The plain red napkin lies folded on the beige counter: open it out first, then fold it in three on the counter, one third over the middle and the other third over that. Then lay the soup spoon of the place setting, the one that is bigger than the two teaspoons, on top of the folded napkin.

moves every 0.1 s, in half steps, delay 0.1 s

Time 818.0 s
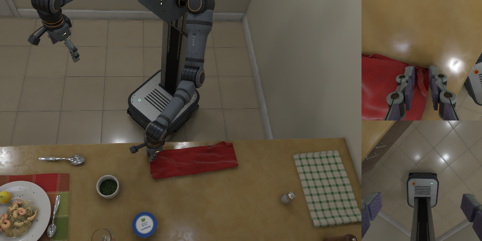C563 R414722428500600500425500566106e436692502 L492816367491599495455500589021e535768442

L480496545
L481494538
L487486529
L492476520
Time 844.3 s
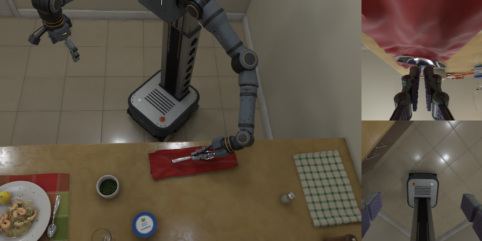C563 R414722428500600500425500566106e436693502 L542809365419557486517500402007e587748450

L501524506
L499524506
L499522504
L499518504
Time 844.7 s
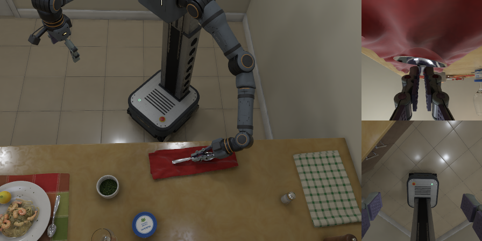C563 R414722428500600500425500566106e436693502 L543813365419557486517500402007e585751450

L499514504
hold
hold
hold
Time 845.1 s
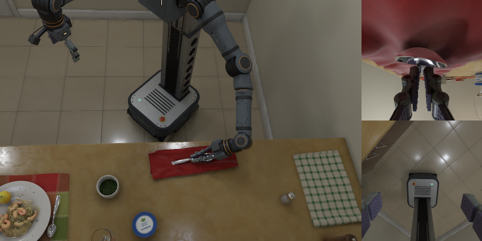C563 R414722428500600500425500566106e436693502 L542816365419557486517500402007e583754449

L501496506
hold
hold
L501498504
L499502504
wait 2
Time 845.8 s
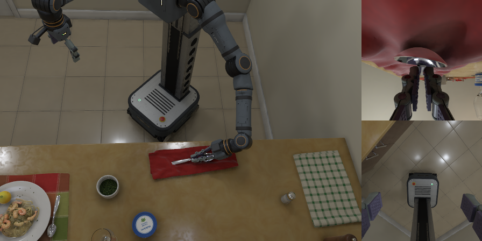C563 R414722428500600500425500566106e436693502 L543816365419557486518500402007e582754449

L499498506
hold
hold
hold
L499496506500500500519
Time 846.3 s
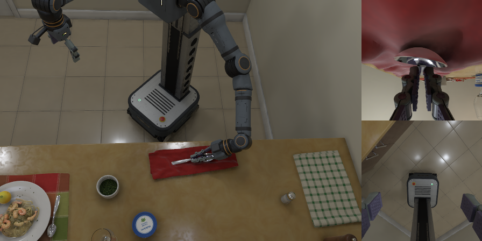C563 R414722428500600500425500566106e436693502 L542817365419557486518500402007e582754449

hold
hold
hold
L501496504
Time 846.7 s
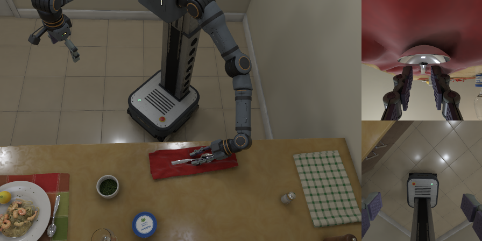C563 R414722428500600500425500566106e436693502 L542817365419557486518500402026e582754449

hold
hold
hold
L499494506
L499488506
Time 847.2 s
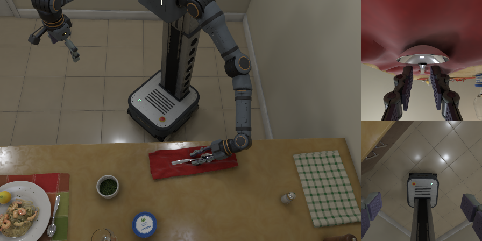C563 R414722428500600500425500566106e436693502 L543817365419557486517500402026e582755449

L499478506
L501466504
L503452504
L501444504
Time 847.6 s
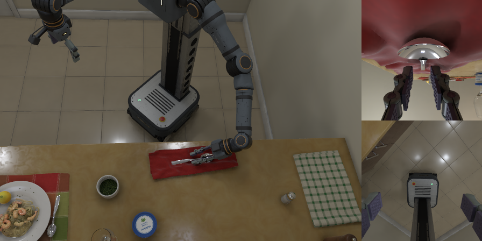C563 R414722428500600500425500566106e436693502 L542815365419557486518500402026e584753449

L501452506
hold
L499484506
hold
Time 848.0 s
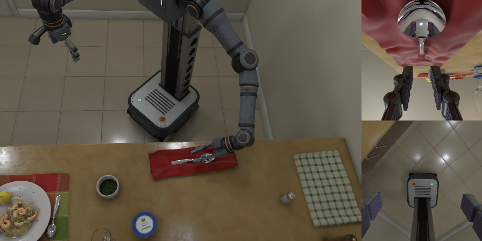C563 R414722428500600500425500566106e436693502 L543809365419557486518500402026e588747450

hold
L494488503500500498540
L486478501499500496540
L475462497501500494540
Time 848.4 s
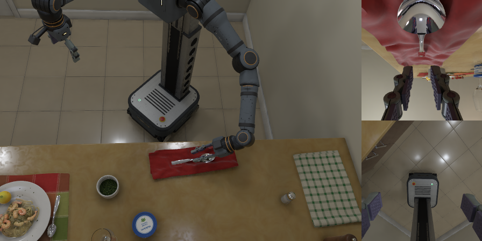C563 R414722428500600500425500566106e436693502 L542808365419557486518500402029e588746450

L462448493500500492540
L450438493500500490540
L440432493500500488540
L432430495501498485535
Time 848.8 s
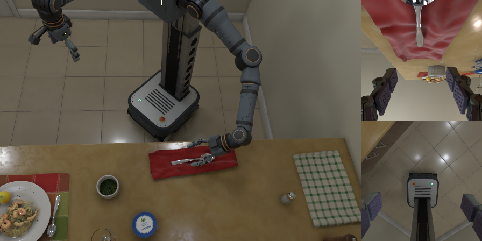C563 R414722428500600500425500566106e436693502 L537801363422561486518500402078e589741448

L426430496501498485500
L420434497501498484500
L416438500499500486500
L413440505499500486500
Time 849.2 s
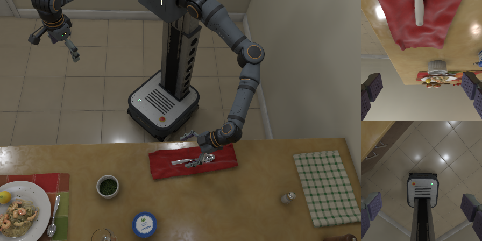C563 R414722428500600500425500566106e436693502 L525791361427567486518500402106e590734446

L412444507499500486500
L410446511499498484500
L411448513499498484500
L411450515499498482500
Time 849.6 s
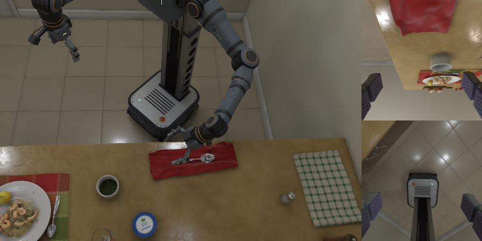C563 R414722428500600500425500566106e436693502 L512784362433573487518498402106e585740444

L412450517499498482500
L410452521498498480500
L409454524498498480500
L415458525499498482500
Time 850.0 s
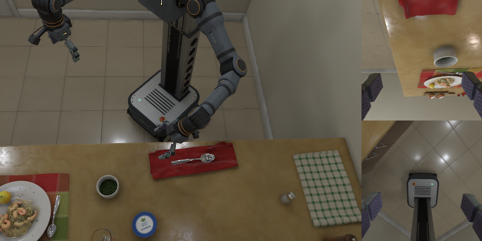C563 R414722428500600500425500566106e436693502 L499777364440579486518496402106e575750441

L425464523499498484500
L441470522500498488500
L455476519500498490500
hold
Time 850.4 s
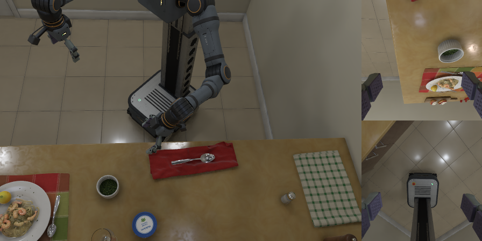C563 R413722428500600500425500566106e436693502 L488772367447584485519495402106e561757438

L485490509
hold
hold
hold
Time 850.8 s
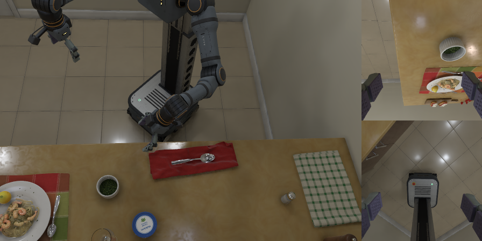C563 R414722428500600500425500566106e436693502 L485771368449585485519494402106e556758437

hold
hold
L501498504
hold
hold
L502498502
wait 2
L501498504
hold
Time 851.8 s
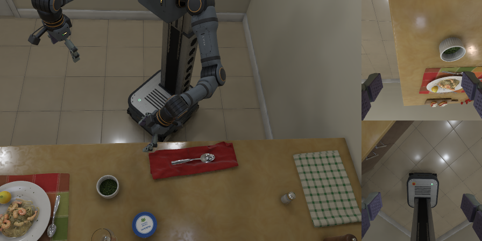C563 R414722428500600500425500566106e436693502 L485771368449585485519494402106e556758437

hold
hold
hold
hold
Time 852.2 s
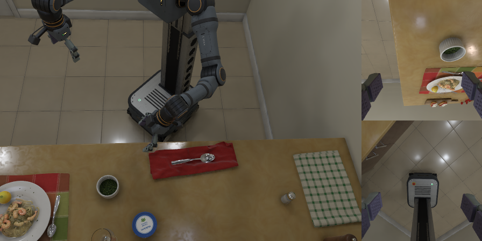C563 R414722428500600500425500566106e436693502 L485771368449585485519494402106e556758437

hold
hold
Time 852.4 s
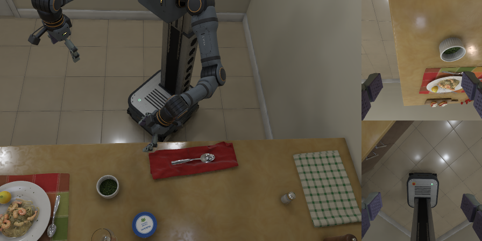C563 R414722428500600500425500566106e436693502 L485771368449585485519494402106e556758437

hold
hold
hold
hold
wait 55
done
